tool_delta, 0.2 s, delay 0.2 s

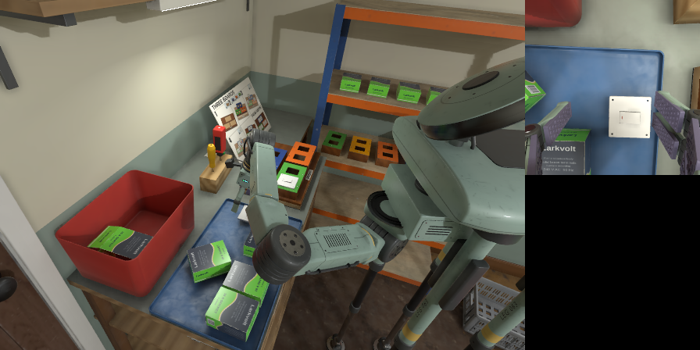R -35 673 745, -24 97 5, 30 2 95, 93. Base. Camera 788, 4 60 80, 100 -6 0

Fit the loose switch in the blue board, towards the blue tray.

R463528531498472500500 B500500500
